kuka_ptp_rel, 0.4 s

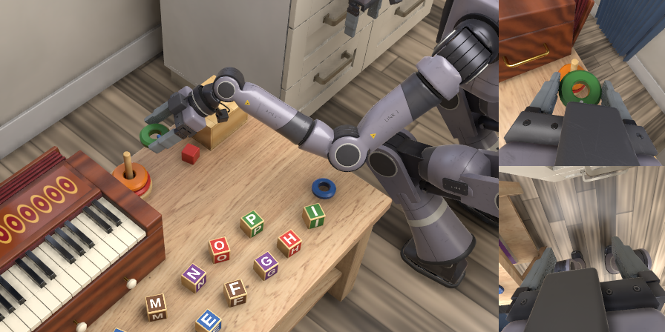R joints 88 4 -94 87 -92 86 -97, 402 30 147, 0 0 -100, 0 -100 0, 94. L joints 22 41 16 79 5 -68 32, 502 687 162, 48 62 -62, 80 -60 2, 69. Torso joints 40. Camera -296 1362 1334, 39 -50 -78, -75 -66 5

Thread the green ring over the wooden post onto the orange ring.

L: PTP_REL {A1 10.21, A2 1.19, A3 -3.59, A4 -15.30, A5 -2.14, A6 6.43, A7 -0.83}
L: GRIP(58.9)
